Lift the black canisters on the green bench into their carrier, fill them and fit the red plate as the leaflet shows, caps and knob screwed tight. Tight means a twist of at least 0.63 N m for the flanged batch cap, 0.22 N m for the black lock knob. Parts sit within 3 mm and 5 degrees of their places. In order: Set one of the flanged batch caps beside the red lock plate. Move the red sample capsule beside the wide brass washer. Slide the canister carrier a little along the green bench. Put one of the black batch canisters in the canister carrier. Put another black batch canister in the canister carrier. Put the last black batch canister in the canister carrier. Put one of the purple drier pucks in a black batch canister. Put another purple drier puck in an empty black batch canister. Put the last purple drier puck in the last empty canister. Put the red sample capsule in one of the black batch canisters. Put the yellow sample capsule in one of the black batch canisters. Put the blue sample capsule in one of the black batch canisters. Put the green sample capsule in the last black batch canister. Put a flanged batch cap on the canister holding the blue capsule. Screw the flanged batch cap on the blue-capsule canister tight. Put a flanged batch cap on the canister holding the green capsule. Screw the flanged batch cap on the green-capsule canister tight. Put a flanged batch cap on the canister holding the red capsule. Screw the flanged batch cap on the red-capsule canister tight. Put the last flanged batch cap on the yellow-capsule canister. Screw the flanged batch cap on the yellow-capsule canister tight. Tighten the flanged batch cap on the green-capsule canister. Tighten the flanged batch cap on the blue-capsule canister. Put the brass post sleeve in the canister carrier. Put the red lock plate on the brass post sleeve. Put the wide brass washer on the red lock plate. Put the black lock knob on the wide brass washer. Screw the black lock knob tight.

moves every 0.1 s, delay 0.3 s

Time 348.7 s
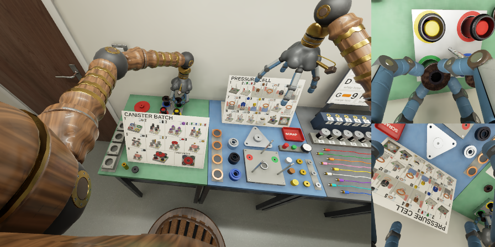C555 R605619386500600500405500531195t500390679i609500679m500609679r391500679e641589298 L488695433483598487423479440036t500524674i524490673m489468677r461510679e435585373

L500497505502492498500t500495497i491500496m498508496r509499496
L500498502503497498500t500499499i497496498m496499500r498502500
Lt500500499i497497498m496498499r497502500
Lt500501499i499498498m496498499r497501500
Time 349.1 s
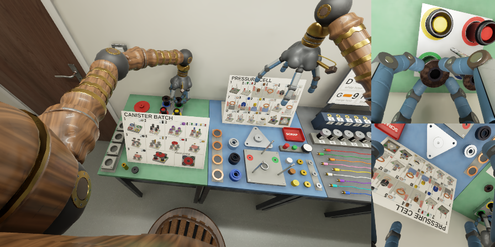C555 R605619385500600500405500531195t500390679i609500679m500609679r391500679e641589296 L488694434486598483436478426037t500526676i529495676m498469678r463507679e436585371

L499499500t500502500i500499499m497499499r497500500
Lt500507501i505501500m500494500r495499500
Lt500512503i510504502m504493501r498495500
Lt500515504i512505503m506494501r500493500
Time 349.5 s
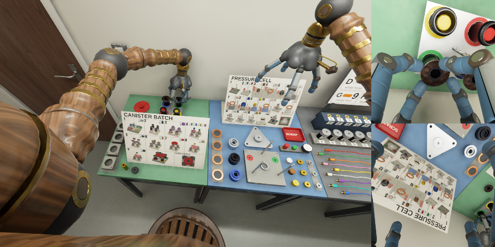C555 R605618385500600500405500531195t500390679i609500679m500609679r391500679e641589295 L488694434487598485437480425042t500527675i529492675m493466678r459509679e434585371

Lt500508503i510507503m505497501
L500499498500497500500i504504501m503499500r502496499
L499494499500481500500t500499500m502499500e507500501
L498490499500464500500e500499500
